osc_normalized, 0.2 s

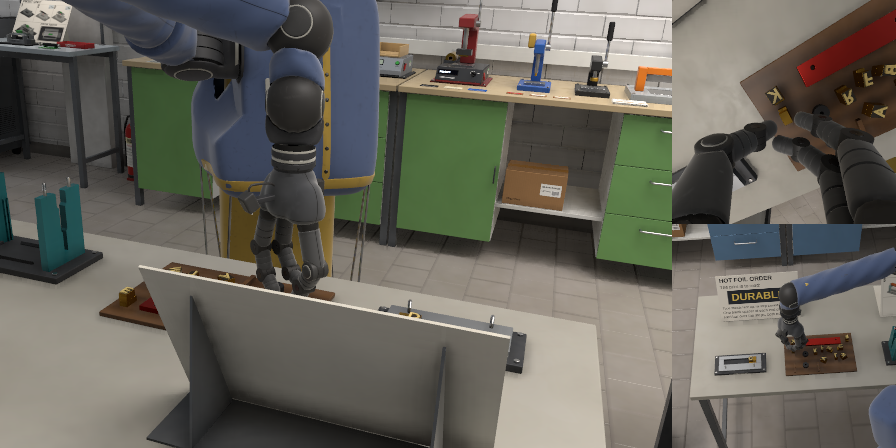R 755 -146 943, 1 0 -100, -92 -40 0, 7, tips 0 -20 176, 15 23 178, -15 -4 167. Base. Camera 1599 -322 1358, -90 26 -35, 26 97 4

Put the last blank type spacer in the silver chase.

[-0.007, -0.001, -0.062, 0.000, 0.000, 0.000, 0.90, 0.000, 0.000, 0.000, 0.000, 0.000, 0.000, 0.000, 0.000, 0.000, 0.000, 0.000, 0.000]
